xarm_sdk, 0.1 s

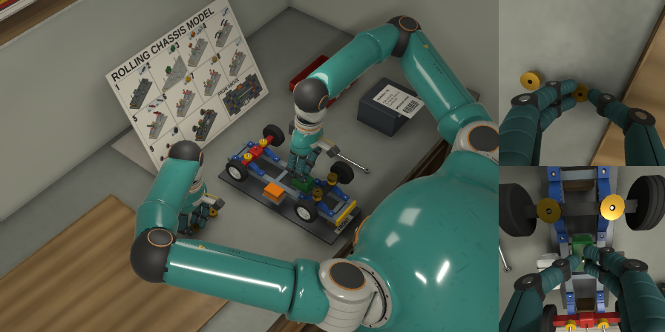R 390 -54 110, 0 1 -100, -8 100 1, 3, tips 0 -11 145, 12 10 146, -12 9 146. L 519 184 20, 0 0 -100, -24 97 0, 13, tips 0 15 145, 12 -14 147, -12 -14 146. Base. Camera -257 808 1315, 46 -49 -74, -73 -68 -1
right.set_servo_cartesian([390.1, -53.5, 110.0, 179.2, 0.2, -175.5])
right.set_gripper_position(23)
right.move_thumb(0.0, -10.9, 145.4)
right.move_index(11.5, 9.8, 146.3)
right.move_middle(-11.5, 9.5, 146.3)
left.set_servo_cartesian([519.4, 183.8, 20.0, 180.0, -0.3, -166.2])
left.set_gripper_position(84)
left.move_thumb(0.0, 15.4, 145.0)
left.move_index(11.5, -14.3, 146.7)
left.move_middle(-11.5, -14.1, 146.1)
base.move(0.0, 0.0, 0.0)

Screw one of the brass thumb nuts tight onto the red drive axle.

right.set_servo_cartesian([390.1, -53.6, 100.0, 179.7, -0.1, -175.4])
right.set_gripper_position(95)
right.move_thumb(0.0, -9.8, 144.7)
right.move_index(11.5, 19.8, 150.4)
right.move_middle(-11.5, 22.5, 150.3)
left.set_servo_cartesian([520.1, 184.4, 22.0, 180.0, -0.3, -166.2])
left.set_gripper_position(4)
left.move_thumb(0.0, 0.7, 138.6)
left.move_index(11.5, -1.7, 141.9)
left.move_middle(-11.5, -4.2, 142.7)
base.move(-0.1, 0.1, 0.0)
